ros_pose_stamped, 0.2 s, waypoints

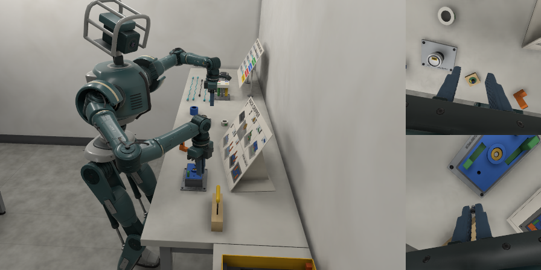R 455 -180 101, 1 0 -100, 34 94 0, 8. L 344 379 178, 0 0 -100, 25 -97 0, 42. Base. Camera 793 -1294 851, -25 86 -45, 96 29 2
right_pose: {position: {x: 0.4548, y: -0.1795, z: 0.1011}, orientation: {x: 0.171, y: 0.985, z: -0.002, w: 0.004}}
right_gripper: {position: 0.0083}
left_pose: {position: {x: 0.3444, y: 0.3793, z: 0.1784}, orientation: {x: -0.992, y: -0.126, z: 0.002, w: 0.001}}
left_gripper: {position: 0.0421}
base: {forward: 0.0000, left: 0.0000, turn_left: 0.000}

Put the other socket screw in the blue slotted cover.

right_pose: {position: {x: 0.4312, y: -0.1581, z: 0.1021}, orientation: {x: -0.011, y: 1.000, z: 0.002, w: 0.001}}
right_gripper: {position: 0.0003}
left_pose: {position: {x: 0.3444, y: 0.3791, z: 0.1783}, orientation: {x: -0.992, y: -0.126, z: 0.002, w: 0.001}}
base: {forward: 0.0001, left: -0.0001, turn_left: 0.000}
